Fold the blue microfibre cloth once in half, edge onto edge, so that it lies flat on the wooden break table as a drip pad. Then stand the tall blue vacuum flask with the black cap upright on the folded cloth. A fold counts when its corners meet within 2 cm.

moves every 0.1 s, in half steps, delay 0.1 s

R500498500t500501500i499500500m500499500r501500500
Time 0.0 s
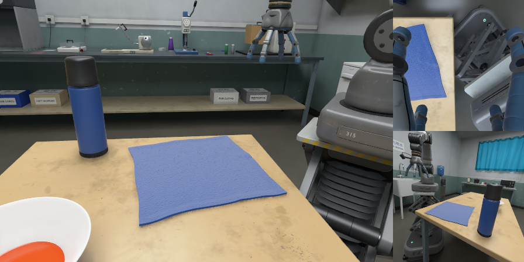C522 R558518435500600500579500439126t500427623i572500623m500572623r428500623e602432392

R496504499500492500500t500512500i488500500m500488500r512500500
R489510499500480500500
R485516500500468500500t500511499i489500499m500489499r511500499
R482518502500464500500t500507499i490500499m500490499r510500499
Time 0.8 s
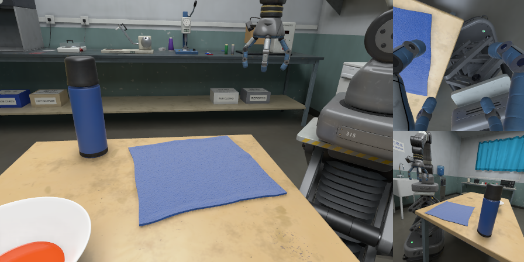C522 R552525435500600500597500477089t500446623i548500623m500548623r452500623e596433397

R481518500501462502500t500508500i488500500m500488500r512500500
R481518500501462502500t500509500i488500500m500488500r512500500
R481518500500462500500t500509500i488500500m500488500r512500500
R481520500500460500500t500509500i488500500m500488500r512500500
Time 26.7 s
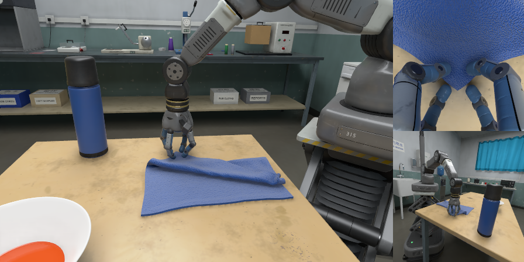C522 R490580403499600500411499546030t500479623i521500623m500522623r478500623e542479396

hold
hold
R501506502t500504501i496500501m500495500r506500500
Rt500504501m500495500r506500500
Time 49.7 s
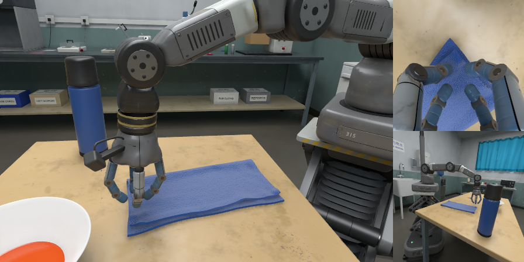C522 R476571339490599498469499595021t500484623i518500623m500518623r482500623e542495363

R501536502i496500500r504500500
R501522502t500503499i495500498m500496498r505500498
R502512499t500511494i484500491m500485492r516500491
R503508501t500516491i476500485m500477486r523500485
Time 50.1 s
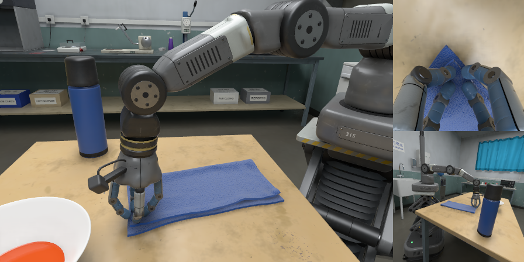C522 R475579339489599497469499595013t500487623i513500623m500514622r487500623e542500363

R501504502i480500488m500481489r519500488
Ri485500491m500488493r515500491
Rt500506497i489500493m500491495r511500494
R503496501t500504498i492500495m500494497r508500496
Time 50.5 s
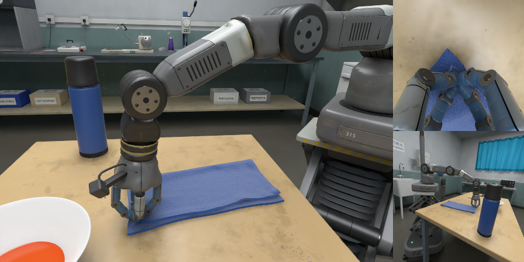C522 R475580339489599497469499595000t500494619i506500619m500506618r494500619e542501363

R502486499t500502499i494500497m500496499r506500498
R504472501t500501500i496500499m500499500r503500499
R519454507500492500500t500500501i498500500m500500501r502500500
R540442513501484497500t500495502i506500502m500506503r494500502
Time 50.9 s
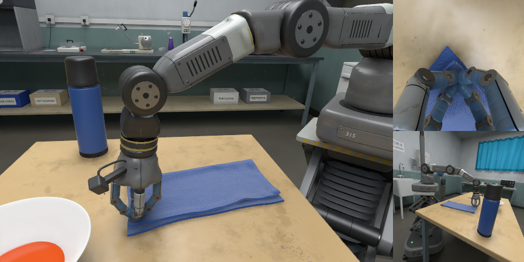C522 R477574339489599497466499594002t500492622i507500621m500507620r493500621e543492363

R567456521503476497500i506500502
R572478522503474497500
R542492512
Rm500501501
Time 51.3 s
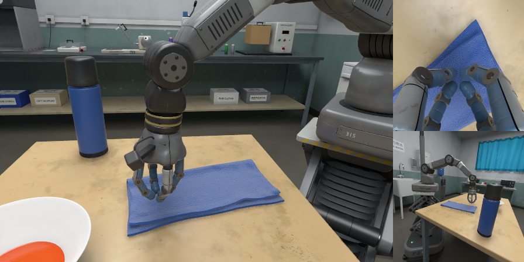C522 R489568342491600497453498588011t500487623i513500623m500512622r487500623e547474365

hold
R509498503500498500500
R535496512500490500500
R558496519501480497500
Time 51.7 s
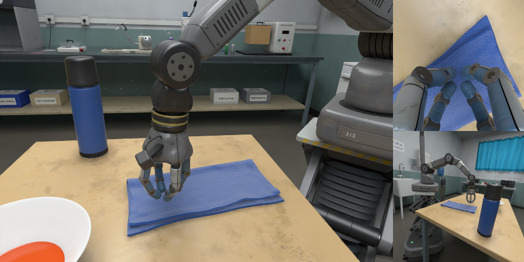C522 R490569343491600497451498587012t500487623i513500623m500513623r487500623e548472365

R579496524503474497500
R590498526503472495500
R592498528503470495500
R592498528503470495500
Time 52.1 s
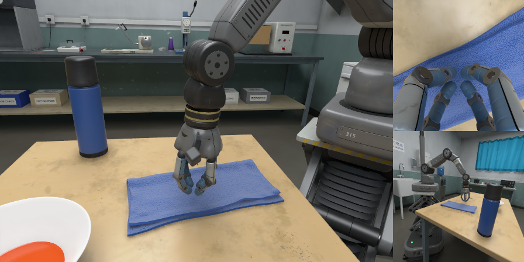C522 R507568348494600497435498576012t500487623i513500623m500513623r487500623e555460367

R592498528503470495500
R592498528503470495500
R592496528503470495500
R590500526503472495500
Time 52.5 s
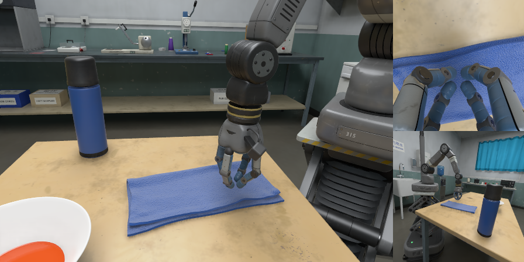C522 R530568354497600499418499557012t500487623i513500623m500513623r487500623e562452368

R584512526503476495500
R570524522503480495500
R547534515
R526538509
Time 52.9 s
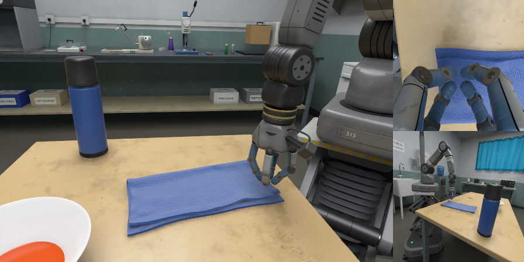C522 R544573359500600500411500545012t500487623i513500623m500513623r487500623e563451367

R512532505
R505522503500500500500
R501514502
R498508501
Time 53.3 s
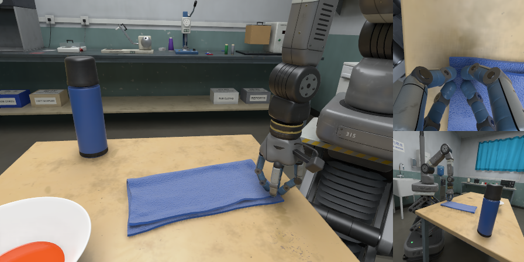C522 R546579359500600500411500545012t500487623i513500623m500513623r487500623e559455366

hold
hold
R500482500t500497500i503500500m500504500r497500500
R498462501t500483500i517500500m500517500r483500501
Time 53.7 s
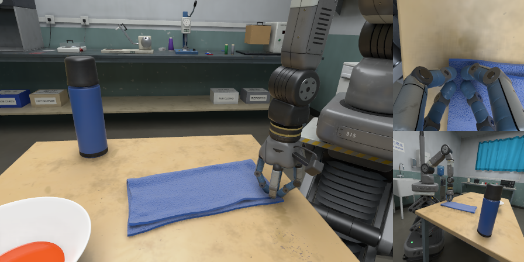C522 R546579359500600500411500545012t500487623i513500623m500513623r487500623e560455366

R483444499499500504500t500475500i525500500m500526500r475500500
R465436496496502508500t500480500i521500500m500521500r479500500
R445440492495504512500
R432452490494506514500i505500500r495500500
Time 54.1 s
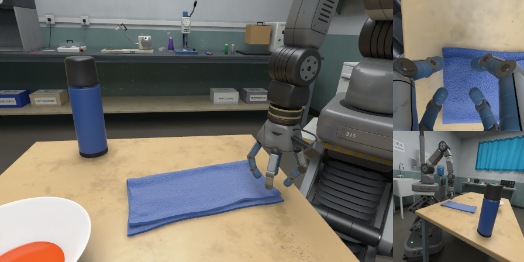C522 R539566358495600498412496546058t500464623i535500623m500535623r465500623e567447370

R427458487494506514500
R427462489494506514500
R436464491494506514500
R447470491495504512500
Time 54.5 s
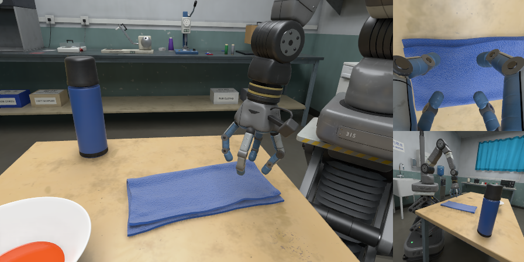C522 R523558355484599494415489551060t500463623i537500623m500537623r463500623e568445373

R469482495496502508500
hold
R501498502
hold
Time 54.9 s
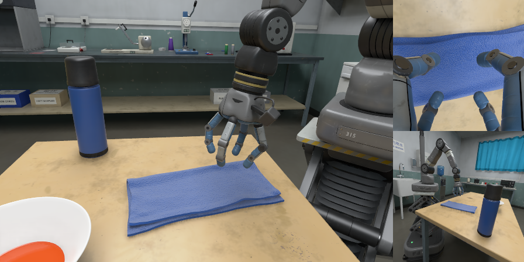C522 R519556354481598493415487552060t500463623i537500623m500537623r463500623e568445373

Rt500499500i501500500r499500500
Rt500489502i511500502m500511502r489500502
Rt500465499i535500499m500535499r465500499
Rt500447488i554500488m500554488r446500488
Rt500446478i557500475m500557475r443500475
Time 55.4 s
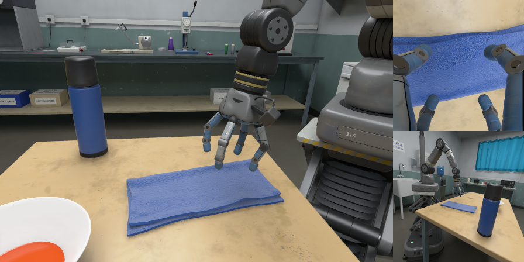C522 R519556354481598493415487552119t500433623i565500624m500565624r435500624e568445373

Rt500462476i540500475m500540475r460500475
Ri521500482r479500482
hold
hold
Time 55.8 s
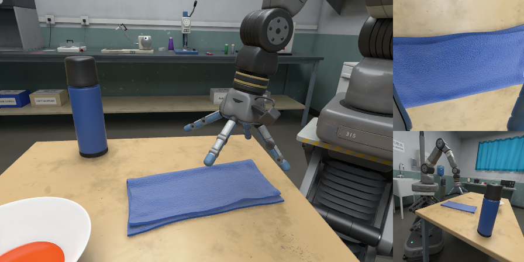C522 R519556354481598493415487552126t500396600i604500601m500604600r396500601e568445373

R485498507499502509500t500502502i494500506m500494506r506500506
R466496513495504518500t500512510i488500511m500488511r512500511
R452494519492508528500t500512509i489500509m500489509r511500509
R441494527490510535500t500507504i495500503m500495503r505500503
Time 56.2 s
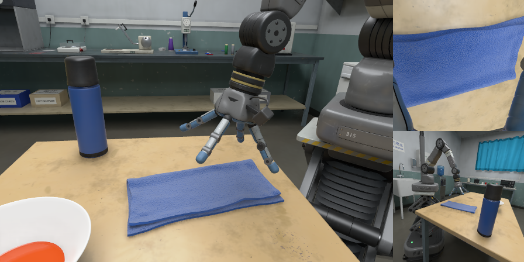C522 R512555357469595490419479555126t500409613i593500612m500593612r407500612e567445374

R438494530490510537500i501500498m500501498r499500498
R439494532492508536500t500497495i503500496m500503496r497500496
R438494536492510536500t500505503i515500485m500515485r485500485
R439496538493510538500t500506505m500515486
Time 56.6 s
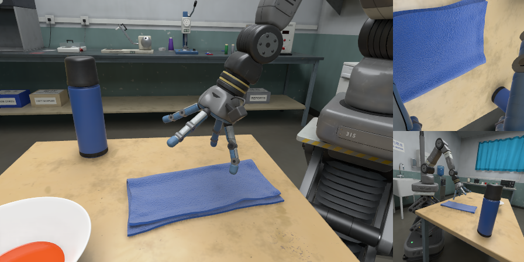C522 R498554363445582488431463562126t500408610i592500613m500592612r408500612e563448378

R439496540495510537500t500502502i509500492m500509492r491500492
R440496542497510537500t500512506i490500508m500489509r510500508
R440496544497510537500t500505504i494500505m500491508r506500505
R443496547497512539500t500504503i491500506m500492506r509500506
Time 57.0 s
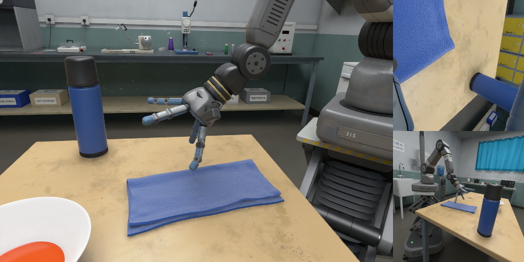C522 R483553373422561491450447569126t500418617i593500611m500591613r407500611e556455381

R444496549499512538500i493500504m500501498r507500504
R445496551501510537500i491500506r509500506
R445496553501510537500i497500501m500504495r503500501
R446496555501512537500i495500503r505500503
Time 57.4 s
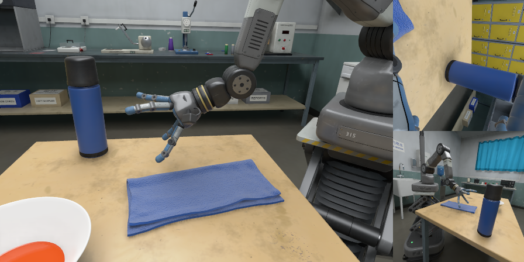C522 R470552384407537498472436572126t500417617i586500615m500590614r414500615e548465386

R447496558501512535500t500509504i484500507r515500507
R450496560503512535500t500524508i462500511m500486508r537500511
R454498561504512534500t500499500i500500501m500505495r500500501
R457498557504510534500t500492496i510500496m500506494
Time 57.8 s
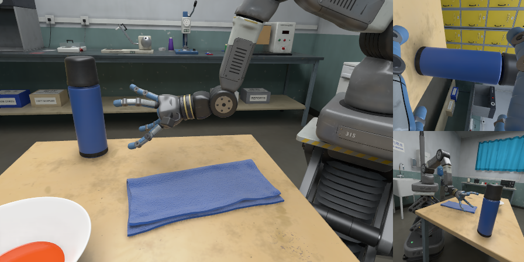C522 R460551396401516506493431572126t500432623i563500624m500582619r436500624e541479391

R465496549505508528500m500511490r481500493
R476496537504506520500t500494497m500507493
R488498521501504510500m500505495
Rt500501500i499500500m500507493r501500500
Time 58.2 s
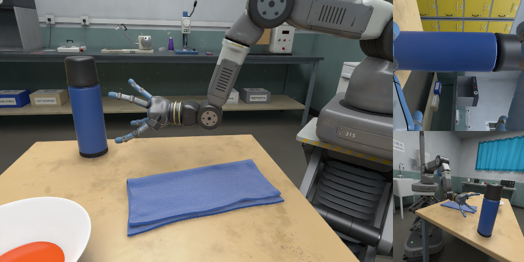C522 R454551404401500510507429570126t500417617i582500618m500590614r418500618e539489395

Rt500499500i501500500m500493503r500500499
Rt500499500
Rt500499500r499500499
Rr499500500
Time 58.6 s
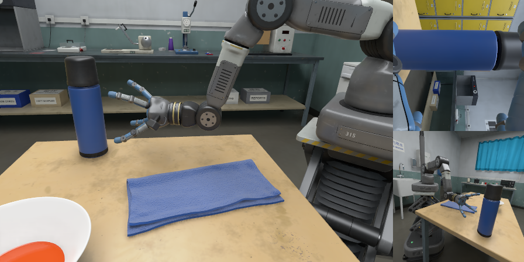C522 R454551404401500511507429570126t500417617i583500618m500582617r417500617e539489395

hold
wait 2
R484498501
R465498503
R449498505
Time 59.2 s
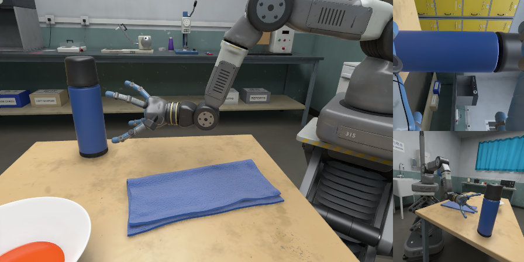C522 R449551404401500511507429570126t500417617i583500618m500583617r417500617e539491395

R440498508
R436496510
R436496510
R444498507
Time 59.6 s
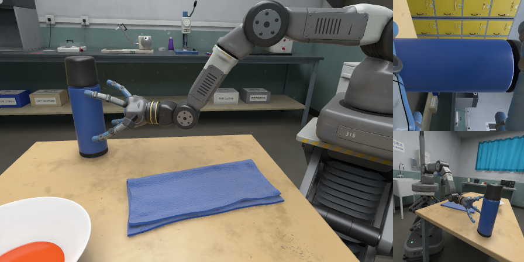C522 R436551405401500511507429570126t500417617i583500618m500583617r417500617e538500395

R454498506
R466498504
R478498505
R490496503
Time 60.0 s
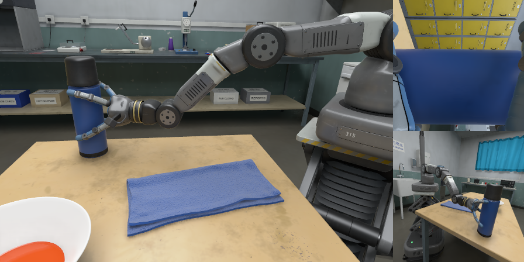C522 R428551406401500511507429571126t500417617i583500618m500583617r417500617e539509395

hold
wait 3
Rt500506503i492500504m500495503r505500503
hold
Rt500505503i493500504r505500503
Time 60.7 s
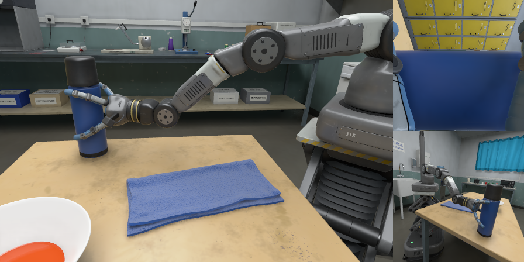C522 R427551407401500511507429571126t500420619i580500619m500581618r419500618e539510395

Rt500503502i495500503m500496503r504500503
Ri496500502m500496502r504500502
Rt500503502i495500502m500496503r505500503
Rt500503502i495500501m500494502r506500502
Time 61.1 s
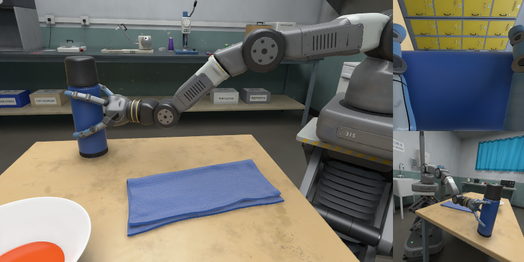C522 R427551406401500511507429571126t500424621i574500623m500576621r424500621e539510395

Rt500504502i494500501
Rt500504501i495500500m500494501r504500501
Rt500504500i496500499m500494500r505500500
Rt500504500i497500499m500495500r505500500
